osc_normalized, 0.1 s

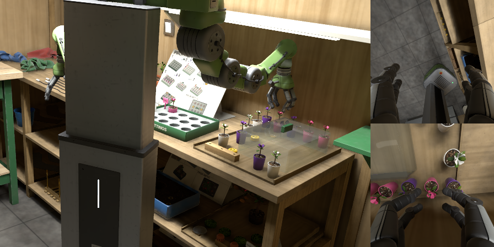R 659 -418 966, 10 -5 -99, 49 87 1, 41, tips 19 -29 147, 18 28 147, -18 29 146, -18 -29 147. L 332 460 948, 0 0 -100, 64 -77 0, 126, tips 18 74 147, 18 -74 147, -18 -74 147, -18 74 147. Base. Camera -1144 -560 1473, 90 29 -33, 33 -94 8

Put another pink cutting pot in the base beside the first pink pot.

[0.004, -0.007, 0.002, 0.000, 0.000, 0.000, 0.34, 0.000, 0.000, 0.000, 0.000, 0.000, 0.000, 0.000, 0.000, 0.000, 0.000, 0.000, 0.000, 0.000, 0.000, 0.000, 0.000, 0.000, 0.000, -1.00, 0.000, 0.000, 0.000, 0.000, 0.000, 0.000, 0.000, 0.000, 0.000, 0.000, 0.000, 0.000, 0.000, 0.000, 0.000]
